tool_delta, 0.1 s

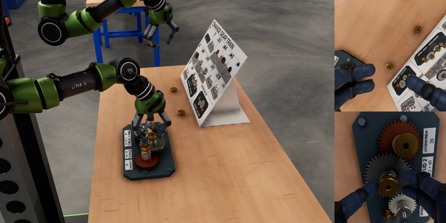R -63 616 841, -1 100 -1, -99 -1 -15, 33, tips 0 -26 145, 12 25 146, -12 24 146. L -29 447 1157, 0 100 0, 80 0 61, 38, tips 0 28 130, 12 -27 130, -12 -27 131. Base. Camera 698, -1 53 85, 100 2 0

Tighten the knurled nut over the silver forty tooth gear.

R501498498502499479499t500500500i500500500m500500500 L500500500500500500499t500500500i500500500m500500500 B500500500
